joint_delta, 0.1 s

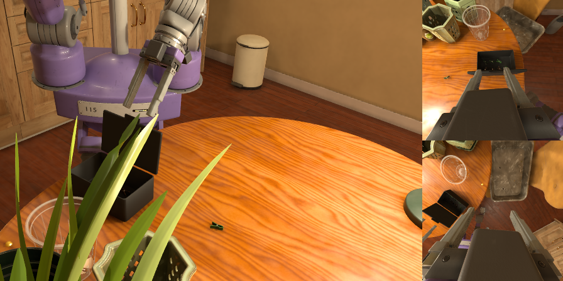R joints 6 26 61 1 81 -7, 529 -235 360, 0 0 -100, 0 -100 0, 80. L joints -3 -20 113 28 50 -45, 359 70 193, 51 -39 -77, -59 -81 2, 49. Torso joints 262. Camera 1129 85 600, -83 15 -53, 13 99 9

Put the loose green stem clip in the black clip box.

L500507471449500612500
